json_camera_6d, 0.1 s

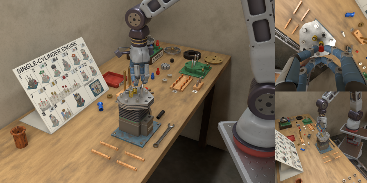R 7 -43 1101, 1 85 52, -25 -50 83, 13, tips 18 -13 146, 18 15 146, -18 5 146, -18 -6 146. Base. Camera 761, 0 -86 -52
{"arm": {"position": [0.007, -0.043, 1.101], "rotation": [-0.968, 0.141, -0.209, -0.252, -0.503, 0.826], "gripper": 0.013, "thumb": [0.018, -0.013, 0.146], "index": [0.018, 0.015, 0.146], "middle": [-0.018, 0.005, 0.146], "ring": [-0.018, -0.006, 0.146]}, "base": [0.000, 0.000, 0.000]}

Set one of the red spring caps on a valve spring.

{"arm": {"position": [0.007, -0.038, 1.104], "rotation": [-0.967, 0.141, -0.210, -0.253, -0.501, 0.828], "gripper": 0.000, "thumb": [0.018, -0.010, 0.145], "index": [0.018, 0.011, 0.145], "middle": [-0.018, 0.001, 0.144], "ring": [-0.018, -0.002, 0.145]}, "base": [0.000, 0.000, 0.000]}
